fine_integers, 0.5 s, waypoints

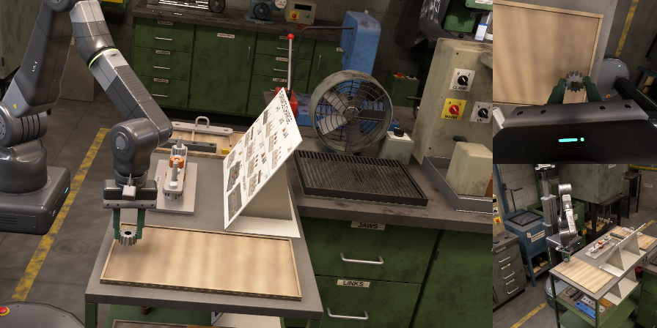R 404 -337 56, 0 0 -100, -98 -19 0, 38. Base. Camera 540 -1416 737, 9 91 -41, 99 -3 13
40432,-33681,5625,24199,-19995,16,3761,0,0,0

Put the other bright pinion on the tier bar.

45114,-18919,14812,23037,-21297,37,2867,-2,5,3
